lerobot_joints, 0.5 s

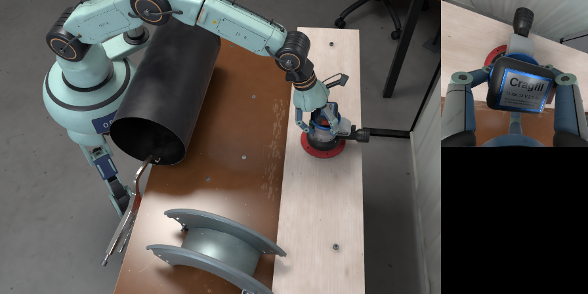R joints -34 47 60 -7 45 96, 607 411 97, 33 20 -92, 51 -86 0, 59, tips 0 -40 147, 33 24 147, -25 18 148. Torso joints 284. Camera 1111 -201 1065, -51 29 -81, 58 81 -8
{"j1.pos": -34.3, "j2.pos": 46.5, "j3.pos": 60.1, "j4.pos": -7.4, "j5.pos": 44.7, "j6.pos": 96.5, "grip.pos": 41, "thumb_x.pos": 0.0, "thumb_y.pos": -39.5, "thumb_z.pos": 147.4, "index_x.pos": 33.5, "index_y.pos": 24.2, "index_z.pos": 147.1, "middle_x.pos": -25.2, "middle_y.pos": 17.9, "middle_z.pos": 147.8, "t1.pos": 284.1}

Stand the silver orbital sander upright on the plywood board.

{"j1.pos": -34.4, "j2.pos": 45.9, "j3.pos": 61.0, "j4.pos": -7.3, "j5.pos": 44.1, "j6.pos": 96.5, "grip.pos": 31, "thumb_x.pos": 0.0, "thumb_y.pos": -16.9, "thumb_z.pos": 140.4, "index_x.pos": 25.0, "index_y.pos": 14.1, "index_z.pos": 145.3, "middle_x.pos": -14.4, "middle_y.pos": 6.0, "middle_z.pos": 143.1, "t1.pos": 284.2}
